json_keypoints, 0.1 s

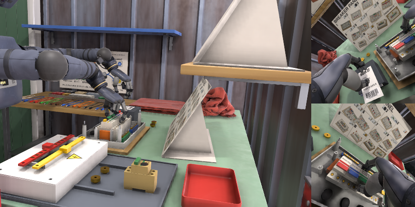R 521 112 903, 1 -1 -100, 99 -12 1, 39, tips 15 20 124, 24 74 125, 7 74 125, -10 43 56, -22 41 51. L 500 344 962, 0 0 -100, -99 13 0, 25, tips 15 -27 124, 24 -67 125, 6 -67 126, -10 -40 66, -22 -39 59. Base. Camera 774 -968 1192, -8 98 -19, 99 9 5
{"right": {"points": [519.7, 112.6, 1022.8, 491.5, 115.2, 902.6, 549.8, 108.2, 903.1], "thumb": [15.0, 20.5, 124.0], "index": [23.9, 74.2, 125.0], "middle": [6.9, 74.2, 125.1], "ring": [-10.0, 43.4, 55.8], "little": [-21.7, 41.5, 51.1]}, "left": {"points": [499.7, 344.4, 1081.7, 477.0, 347.2, 961.8, 522.1, 341.4, 961.7], "thumb": [15.1, -26.6, 124.0], "index": [23.7, -67.0, 125.1], "middle": [5.9, -67.2, 125.6], "ring": [-10.0, -39.8, 66.4], "little": [-21.5, -39.5, 59.2]}, "base": [0.0, 0.0, 0.000]}

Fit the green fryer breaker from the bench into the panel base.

{"right": {"points": [519.4, 112.1, 1022.7, 498.1, 113.4, 902.6, 541.6, 108.2, 902.8], "thumb": [17.7, 54.3, 113.1], "index": [22.0, 56.1, 120.3], "middle": [6.0, 57.1, 119.7], "ring": [-10.1, 43.7, 55.5], "little": [-21.0, 40.6, 51.9]}, "left": {"points": [500.3, 344.2, 1081.6, 477.4, 347.0, 961.6, 522.8, 341.1, 961.5], "thumb": [15.2, -26.4, 124.0], "middle": [5.9, -66.4, 125.6], "ring": [-10.0, -39.8, 66.5], "little": [-21.3, -39.5, 59.2]}}
